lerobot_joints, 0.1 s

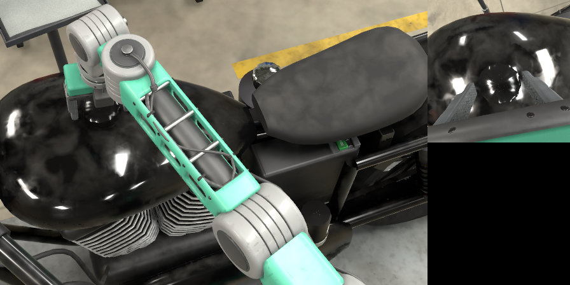R joints -21 66 -4 21 0 81 24, 743 260 1083, 24 9 -97, -5 -99 -11, 84. Torso joints 571. Camera -18 276 2087, 52 -16 -84, -32 -95 -2
{"j1.pos": -20.9, "j2.pos": 66.3, "j3.pos": -3.5, "j4.pos": 21.4, "j5.pos": 0.3, "j6.pos": 80.9, "j7.pos": 24.1, "grip.pos": 77, "t1.pos": 571.2}

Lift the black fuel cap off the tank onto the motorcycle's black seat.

{"j1.pos": -20.7, "j2.pos": 66.4, "j3.pos": -3.5, "j4.pos": 21.3, "j5.pos": -1.1, "j6.pos": 80.9, "j7.pos": 41.3, "grip.pos": 77, "t1.pos": 570.3}
